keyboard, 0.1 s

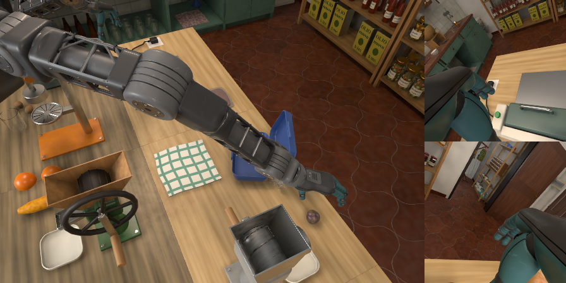R 306 761 422, 30 95 -4, 94 -30 -14, 83, tips 15 -2 125, 21 96 125, 4 96 125, -12 96 122. L -401 635 1078, 0 100 0, -42 0 -91, 96, tips 15 12 123, 21 -106 124, 4 -106 125, -13 -107 122. Base. Camera 1790, 0 77 63, 100 0 0

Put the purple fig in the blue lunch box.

R> f9 L> f9
